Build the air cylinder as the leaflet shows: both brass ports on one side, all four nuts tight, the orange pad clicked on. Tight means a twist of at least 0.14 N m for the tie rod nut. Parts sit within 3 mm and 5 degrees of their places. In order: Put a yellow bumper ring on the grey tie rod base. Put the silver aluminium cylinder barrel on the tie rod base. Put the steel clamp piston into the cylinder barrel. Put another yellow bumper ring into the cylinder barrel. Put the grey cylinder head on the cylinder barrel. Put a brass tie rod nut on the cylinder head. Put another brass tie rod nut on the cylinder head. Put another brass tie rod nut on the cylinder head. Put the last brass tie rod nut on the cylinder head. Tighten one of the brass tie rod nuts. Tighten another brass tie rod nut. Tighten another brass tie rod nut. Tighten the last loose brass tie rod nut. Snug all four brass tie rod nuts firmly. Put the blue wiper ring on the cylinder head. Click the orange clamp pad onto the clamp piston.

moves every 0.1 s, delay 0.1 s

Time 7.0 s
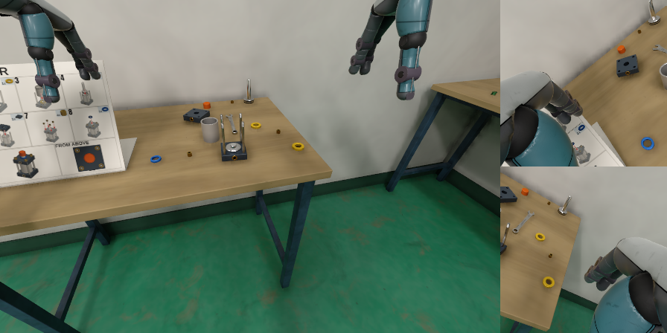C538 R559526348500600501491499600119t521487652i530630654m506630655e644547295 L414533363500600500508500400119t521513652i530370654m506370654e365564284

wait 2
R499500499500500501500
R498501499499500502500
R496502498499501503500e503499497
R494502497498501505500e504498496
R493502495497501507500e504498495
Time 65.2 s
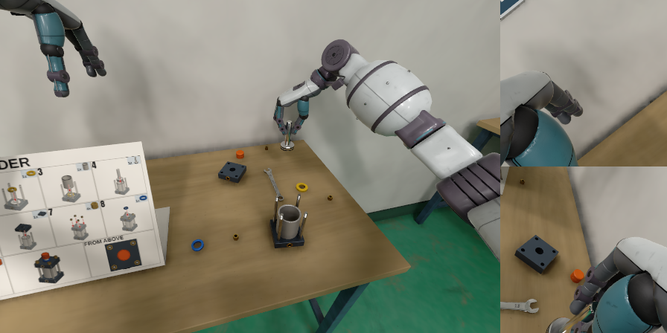C538 R537587413501600501404501527008t522542653i534571654m508571654e612570318 L413533370500600500508500400119t521514652i530370654m506370654e368566290

R494487445498493501500e525507482
R494487445498492501500e523505483
R494488445498492501500e521504484
R494487445498492501500e520503485
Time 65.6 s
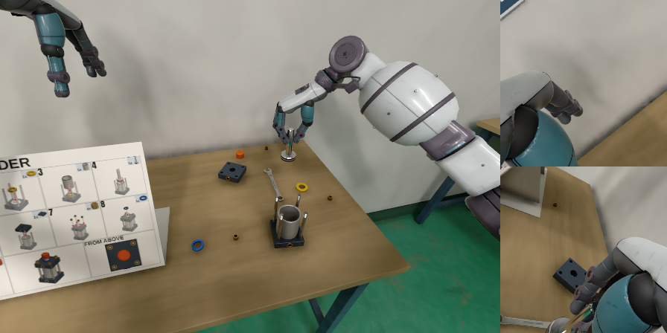C538 R534583391500600500401500517008t522542653i534571654m508571654e623573311 L413533370500600500508500400119t521514652i530370654m506370654e368566290

R494487445498492500500e518502486
R494487445498492500500e516501487
R493486445499492501500e515500487
R494487445499492501500e515499487
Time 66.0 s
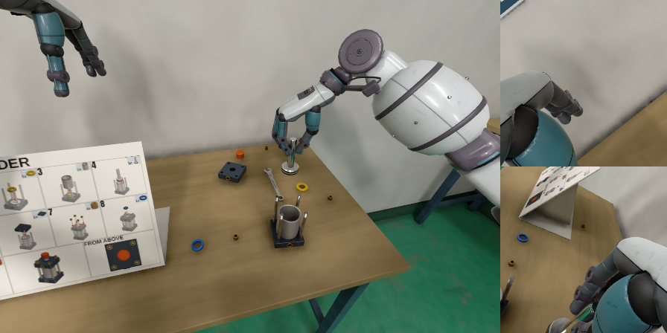C538 R532578368500600500400500506008t522543653i534571654m508571654e631574304 L413533370500600500508500400119t521514652i530370654m506370654e368566290

R494488446498492500500
R494488450498493500500
R494489456498494501500
R496493465498495501500
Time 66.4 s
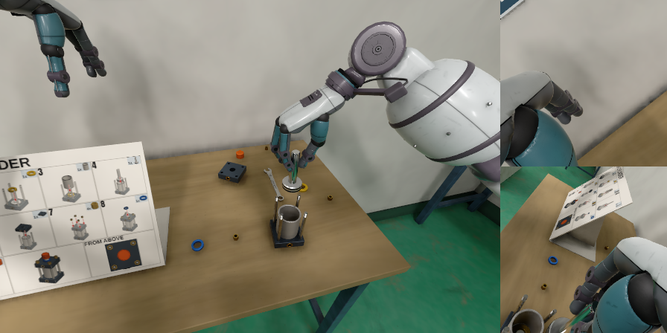C538 R529573347500600500400500496008t522543653i534571654m508571654e636574299 L413533370500600500508500400119t521514652i530370654m506370654e368566290

R497497474499496500500
R498502485499498500500
R499505493
R500505498
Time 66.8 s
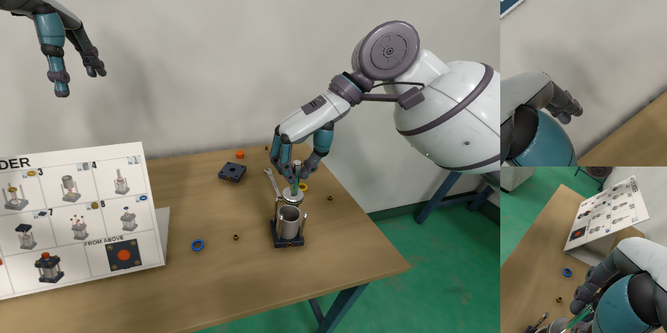C538 R528573338500600499400500491008t522543653i534571654m508571654e638574297 L413533370500600500508500400119t521514652i530370654m506370654e368566290

hold
hold
hold
R500504500
R501510500500500501500
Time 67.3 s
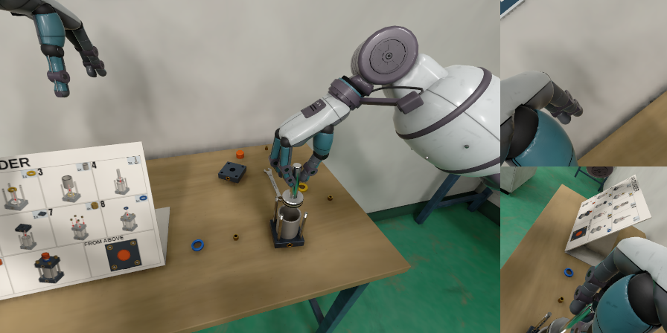C538 R528574337500600498400500491008t522543653i534571654m508571654e639575296 L413533370500600500508500400119t521514652i530370654m506370654e368566290

R501517499
R502521499
R501518499e504505493
R500512500e504502495
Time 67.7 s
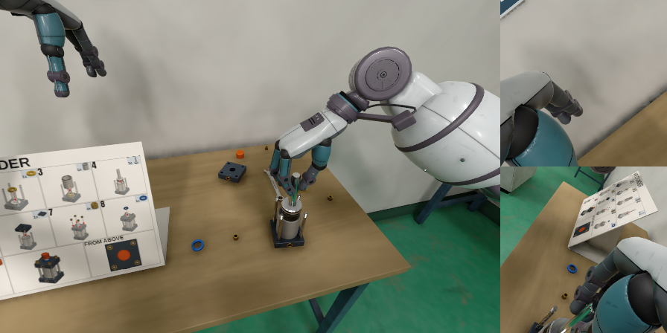C538 R528581337499600498400499491008t522543653i534571654m508571654e640578293 L413533370500600500508500400119t521514652i530370654m506370654e368566290

R499506501
R498505501
R498504501
R498503501
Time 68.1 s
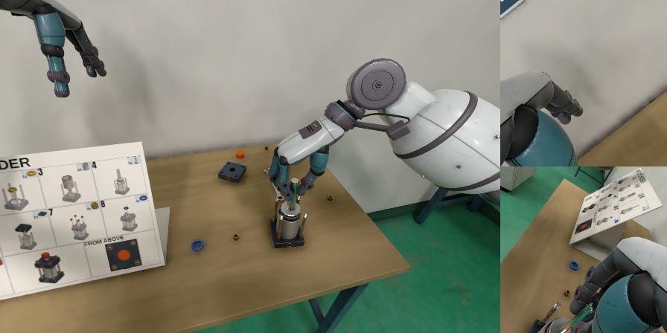C538 R528585337499600498400499491008t522543653i534571654m508571654e641579292 L413533370500600500508500400119t521514652i530370654m506370654e368566290

R499502500
R500501499
R501501499
R501501499
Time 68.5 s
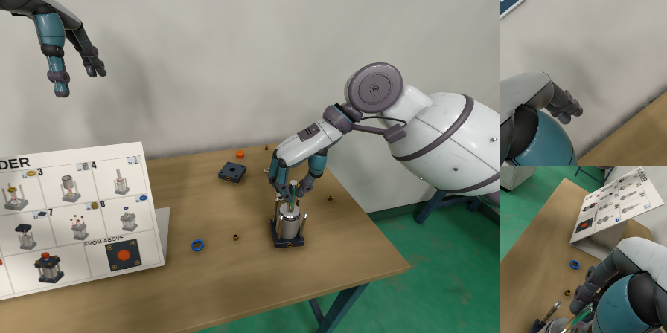C538 R528586337499600498400499491008t522543653i534571654m508571654e641579292 L413533370500600500508500400119t521514652i530370654m506370654e368566290

R501504500
R500508500
R500516500
R500522500t501522492i497487495
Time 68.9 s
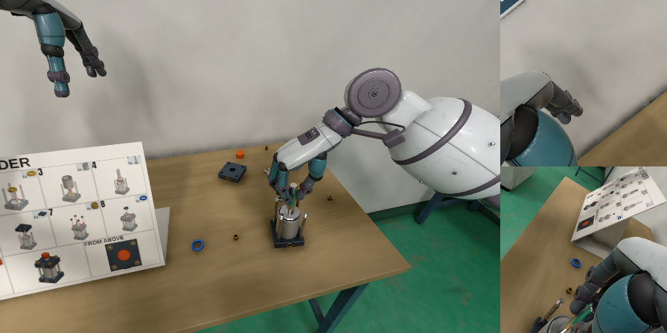C538 R528589337499600498400499491008t522543653i534571654m508571654e641580291 L413533370500600500508500400119t521514652i530370654m506370654e368566290

R500522500
R500517500
R500512499
R500508499
